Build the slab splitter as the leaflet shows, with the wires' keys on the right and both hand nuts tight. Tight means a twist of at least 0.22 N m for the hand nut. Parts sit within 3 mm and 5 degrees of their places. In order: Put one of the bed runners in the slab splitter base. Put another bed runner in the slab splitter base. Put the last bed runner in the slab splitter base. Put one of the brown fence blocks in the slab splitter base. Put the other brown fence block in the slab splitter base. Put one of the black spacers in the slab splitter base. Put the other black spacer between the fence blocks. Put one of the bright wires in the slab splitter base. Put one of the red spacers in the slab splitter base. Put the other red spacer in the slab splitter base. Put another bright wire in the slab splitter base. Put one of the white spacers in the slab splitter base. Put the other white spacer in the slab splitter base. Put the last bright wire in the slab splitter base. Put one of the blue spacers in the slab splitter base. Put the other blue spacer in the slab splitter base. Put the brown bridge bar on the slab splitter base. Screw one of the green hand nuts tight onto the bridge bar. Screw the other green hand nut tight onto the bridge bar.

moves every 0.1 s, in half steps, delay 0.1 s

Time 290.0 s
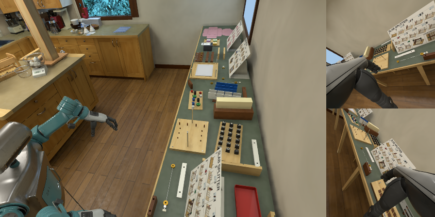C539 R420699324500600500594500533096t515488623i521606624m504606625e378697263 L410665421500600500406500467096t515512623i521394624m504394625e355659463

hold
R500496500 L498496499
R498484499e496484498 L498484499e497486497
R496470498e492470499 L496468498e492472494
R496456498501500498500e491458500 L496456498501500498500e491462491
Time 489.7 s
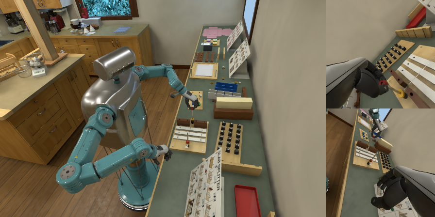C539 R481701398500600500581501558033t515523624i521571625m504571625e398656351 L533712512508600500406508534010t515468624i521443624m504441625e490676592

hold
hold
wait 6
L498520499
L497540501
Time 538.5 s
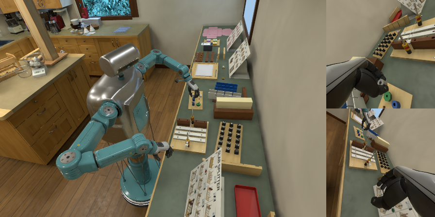C539 R482701403500600500586500551033t515523624i522571625m504571625e396649362 L540719560501600500426500567012t515468624i521441626m504439625e470658623

L490416463
L487426450
L483436435
L480448423
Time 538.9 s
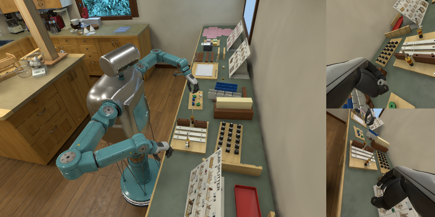C539 R482701403500600500586500551033t515523624i522571625m504571625e396649362 L537702551501600500426501567012t515468624i521442626m504439625e471656622

L478462416
L478476411e564516460
L480488408
L480494408497502501500
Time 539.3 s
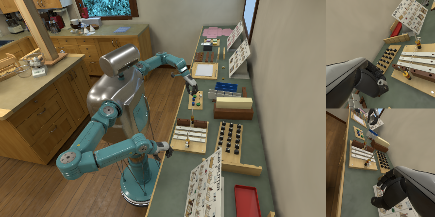C539 R482701403500600500586500551033t515523624i522571625m504571625e396649362 L533694533501600500425501567012t515467624i521442626m504439625e483660615

L480498408
L482502409498500499500
L482504407
L483506405
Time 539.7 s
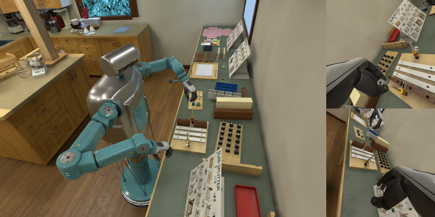C539 R482701403500600500586500551033t515523624i522571625m504571625e396649362 L529694513500600499426501567012t515467624i521442626m504439625e497664602

L481508404
L481512406
L482514409
L485516410498500499500t503482494e528508412
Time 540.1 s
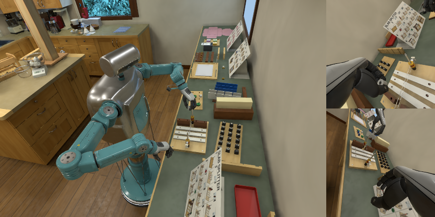C539 R482701403500600500586500551033t515523624i522571625m504571625e396649362 L525696493500600499426501567012t515467624i521442626m504439625e509668583

L485520410e521508413
L485522410e515512412
L487524411e508514414
L486526413e502514418
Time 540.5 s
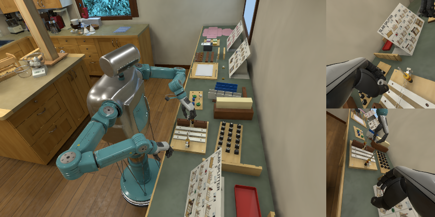C539 R482701403500600500586500551033t515523624i522571625m504571625e396649362 L522701473500600498426501567012t516467624i521442626m504439625e514670564

L484534414e496516420
L484532432
L491518465
Lt501485495i499511496
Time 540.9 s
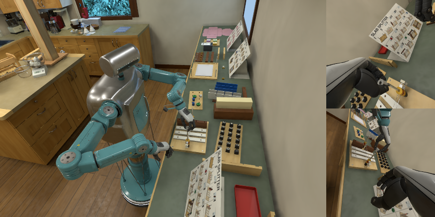C539 R482701403500600500586500551033t515523624i522571625m504571625e396649362 L519707457500600498426501567012t516467624i521442626m504439625e513673547

L502500501497500501500t501488496i499509497m500505498
hold
hold
hold
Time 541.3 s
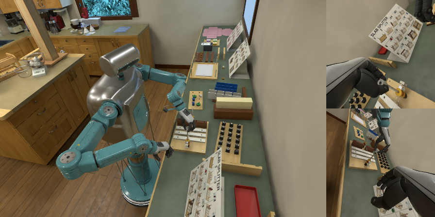C539 R482701403500600500586500551033t515523624i522571625m504571625e396649362 L519707457500600497426502567012t516468624i521442626m504440625e513674546

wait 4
L498502499
L496504498503500499500
L494506499
L496504498
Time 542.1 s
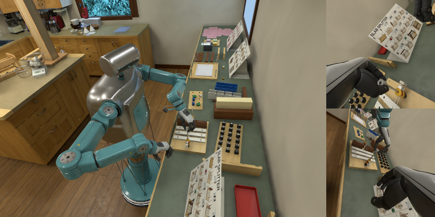C539 R482701403500600500586500551033t515523624i522571625m504571625e396649362 L519708457500600498426501567012t516468624i521442626m504440625e513674546

L498504499
hold
hold
hold
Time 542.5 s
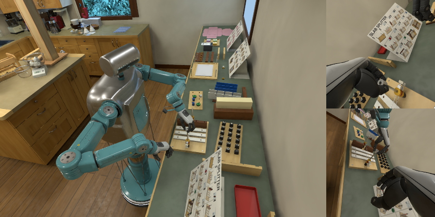C539 R482701403500600500586500551033t515523624i522571625m504571625e396649362 L518708457500600498426501567012t516468624i521442626m504440625e513674545

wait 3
Lt500487497
hold
hold
L497506501
L497510501
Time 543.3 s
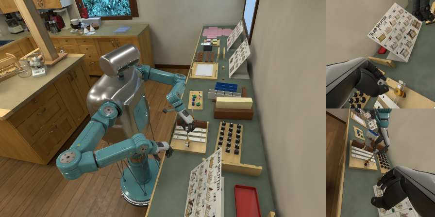C539 R482701403500600500586500551033t515523624i522571625m504571625e396649362 L518708457500600498426501567012t515468625i521442626m504440625e513674545

L500512500
L502512501502500501500t501486496m501505498
L502516501t501484495i500509497m501505498
L500518500t501482494i500510496m501506498
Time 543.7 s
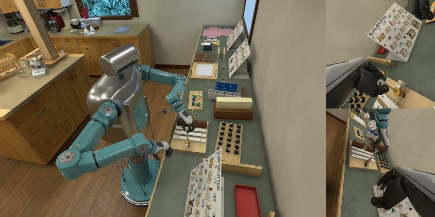C539 R482701404501600500586500551033t515523624i522571625m504571625e396649362 L518709457501600498426502567012t515469625i521443625m504440625e513675546

Lt502481493
hold
Lt502481494
hold
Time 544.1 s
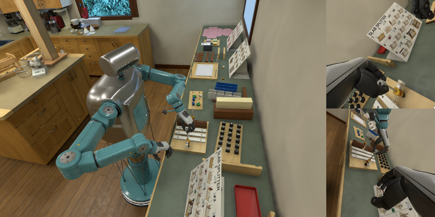C539 R482701404500600500586500551033t515523624i522571625m504571625e396649362 L518710457501600498426502567011t515469625i522444625m504441624e513675545

hold
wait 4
L502512501
L503510499
L503508499
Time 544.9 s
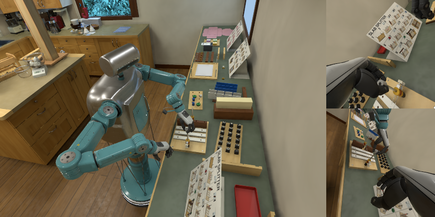C539 R482701404500600500586500551033t515523624i522571625m504571625e396649362 L518710457501600498426502567012t515469625i522444625m504441624e513675545

L503504499
L503504497
L503502497
Lt503480493m500505498
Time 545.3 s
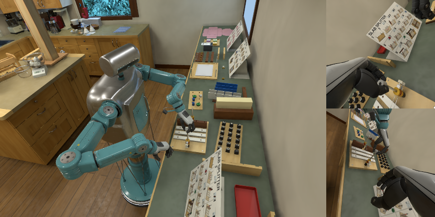C539 R482701404500600500586500551033t515523624i522571625m504571625e396649362 L518710457500600499426501567012t515469625i522444625m504440625e513675545

hold
hold
hold
hold
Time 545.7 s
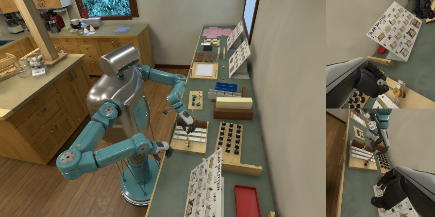C539 R482701403500600500586500551033t515523624i522571625m504571625e396649362 L519710457500600499426501567011t516467624i522442625m504439625e513675545

hold
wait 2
Lt502482494i498511496m500507497
hold
L500502500
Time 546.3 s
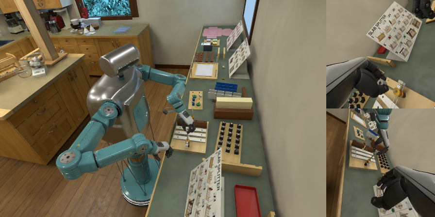C539 R482701403500600500586500551033t515523624i522571625m504571625e396649362 L519710457500600499426501567011t516467624i521442625m504439625e513675545

L500506500t502485495i499510496
L500508500t501488497i500508498m501505498
L501508498
L500508500
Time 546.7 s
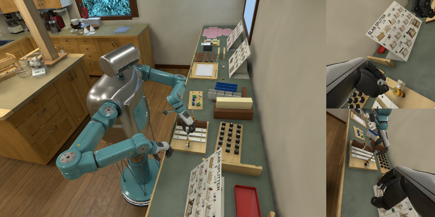C539 R482701403500600500586500551033t515523624i522571625m504571625e396649362 L519711456500600499426501567012t516468624i521442626m504439625e512676545

L500506500t501487496i499508497
L500504500
Lt501485495i499509496
Lt501483494i499510496m500506497
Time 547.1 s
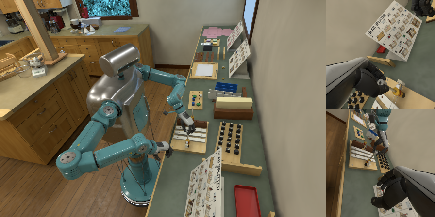C539 R482701403500600500586500551033t515523624i522571625m504571625e396649362 L519712456500600499426501567012t516468625i521442626m504439625e512676545

Lt501482494i499511496m500507497
hold
hold
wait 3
L502512501
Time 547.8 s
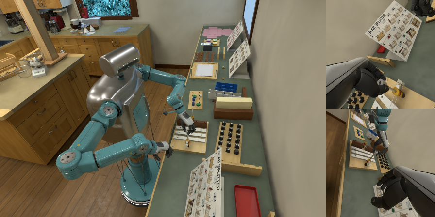C539 R482701403500600500586500551033t515523624i522571625m504571625e396649362 L519712456500600499426501567011t516467624i521442625m504440625e512676545

L501518503
L501524503
L501530503
L502520501
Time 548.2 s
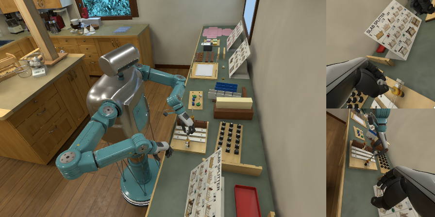C539 R482701403500600500586500551033t515523624i522571625m504571625e396649362 L519715457500600499426501567011t516467624i521442625m504440625e512677545

hold
hold
hold
hold
hold
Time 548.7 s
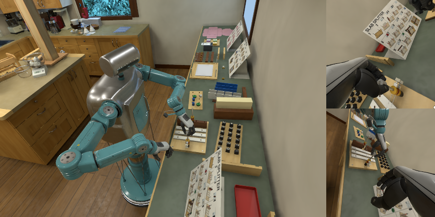C539 R482701403500600500586500551033t515523624i522571625m504571625e396649362 L519716457500600499426501567011t516467624i521442625m504440625e511679546

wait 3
L501516503
L501532503
L502540501
L502540501e496514505
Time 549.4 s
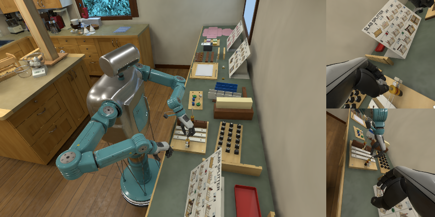C539 R482701403500600500586500551033t515523624i522571625m504571625e396649362 L519719457500600499426501567011t516467624i521442625m504440625e511680546

L501542503
L499540502t499482494
L499526502
hold
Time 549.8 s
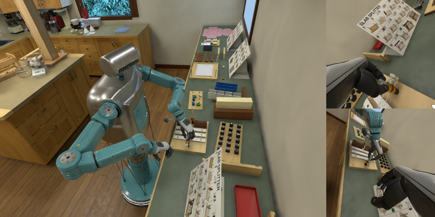C539 R482701403500600500586500551033t515523624i522571625m504571625e396649362 L519727457500600499426501567011t516467624i521442625m504440625e510684547

hold
hold
Lt500491497i500506498m500504498
Lt501500500i500501500m500501500
Lt500501500i500499500m500499500
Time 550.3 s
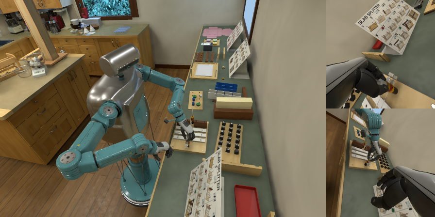C539 R482701403500600500586500551033t515523624i522571625m504571625e396649362 L518728457500600499426501567012t516468624i521442626m504439625e509684547

Lt500501500i500498500m500498500
Lt499502500i500498500m500498500
Lt499503500i500497500m500497500
Lt499508500i499489499m500492500
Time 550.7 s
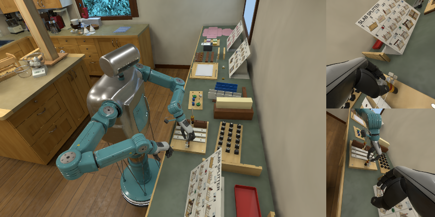C539 R482701403500600500586500551033t515523624i522571625m504571625e396649362 L519729457500600499426501567017t516470625i521439626m504437626e509684547

Lt499506500m500494500
Li500493500
Li500499500
L500484500
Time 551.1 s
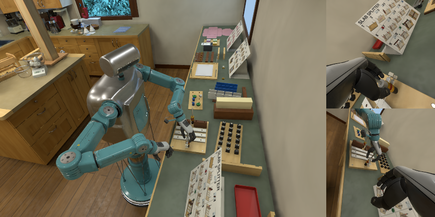C539 R482701403500600500586500551033t515523624i522571625m504571625e396649362 L519729457500600499426501567031t515476625i521429625m504431626e509684547

L500458500i500501500
L498440499
L498436499
L500434500e513462495
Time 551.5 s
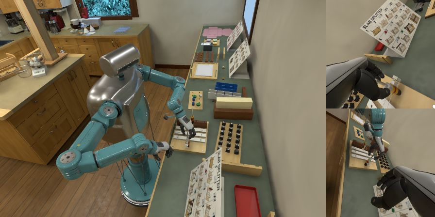C539 R482701403500600500586500551033t515523624i522571625m504571625e396649362 L518719457500600499426501567031t515477625i521430625m504431626e511681547

L500432500e513460495
L500448500
L500476500
hold
